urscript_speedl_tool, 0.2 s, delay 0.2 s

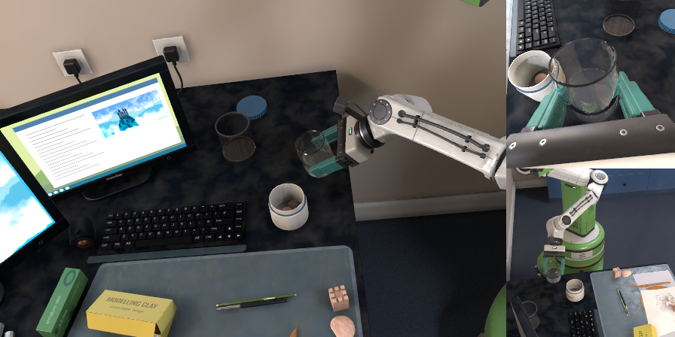R -3 902 787, -79 59 17, 14 -9 99, 68. Camera 993, -12 75 64, 99 16 0

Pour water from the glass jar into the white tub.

speedl(in_tool([0.039, -0.035, -0.003, 0.32, -0.40, -0.45]), a=5)
rq_move(97)
